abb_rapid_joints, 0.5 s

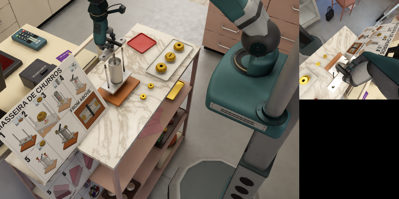R joints -10 42 86 51 -78, 592 68 300, -2 -60 -80, 2 80 -60, 9, tips 15 35 124, 21 59 126, 4 59 125. Torso joints 938. Base. Camera -27 812 1135, 32 -53 -78, -86 -51 0
MoveAbsJ [-10.5,42.2,86.3,51.4,-78.0], vmax, fine, tool0;
g_MoveTo 9.1;
Set_thumb [15.4,35.0,124.0];
Set_index [21.4,58.8,125.6];
Set_middle [4.3,59.4,125.3];
Set_torso [937.6];
Set_base [0.0,0.0,0.0];

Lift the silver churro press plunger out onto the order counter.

MoveAbsJ [-10.6,39.9,85.7,54.4,-77.9], vmax, fine, tool0;
g_MoveTo 0.0;
Set_thumb [18.1,54.0,117.0];
Set_index [20.2,44.2,119.6];
Set_middle [4.8,51.6,121.6];
Set_base [0.1,0.0,0.0];
